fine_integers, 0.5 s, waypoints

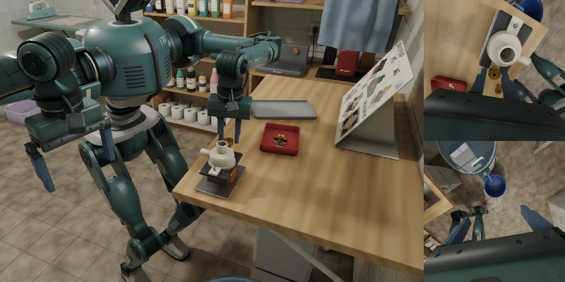R 381 -381 214, 0 0 -100, 0 -100 0, 110. L 426 11 112, 0 0 -100, -88 -47 0, 33. Base. Camera 857 -560 560, -55 64 -54, 76 65 0
38137,-38116,21425,-31415,13,-5,11000,42613,1114,11214,26918,-16161,0,3297,0,0,0

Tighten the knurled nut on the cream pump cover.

38141,-38118,21401,-31416,13,-4,11000,42618,1102,11219,31316,1733,-99,3297,-10,3,0
